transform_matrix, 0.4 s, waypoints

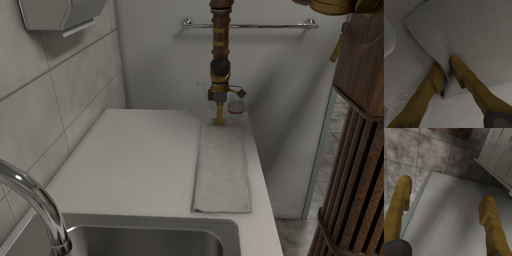R 363 24 256, -1 0 -100, 0 100 0, 100. L 303 480 27, -8 -2 -100, -100 0 8, 6. Camera -712 521 538, 88 6 -47, 6 -100 -1
right matrix: -1.000 -0.001 -0.006 0.363 -0.001 1.000 -0.002 0.024 0.006 -0.002 -1.000 0.256; gripper: 0.100
left matrix: -0.001 -0.997 -0.080 0.303 -1.000 0.003 -0.020 0.480 0.020 0.080 -0.997 0.027; gripper: 0.006

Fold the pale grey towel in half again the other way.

right matrix: -1.000 -0.001 -0.005 0.363 -0.001 1.000 -0.002 0.023 0.005 -0.002 -1.000 0.256
left matrix: -0.001 -0.999 0.054 0.282 -1.000 0.001 -0.012 0.480 0.012 -0.054 -0.998 0.067; gripper: 0.000
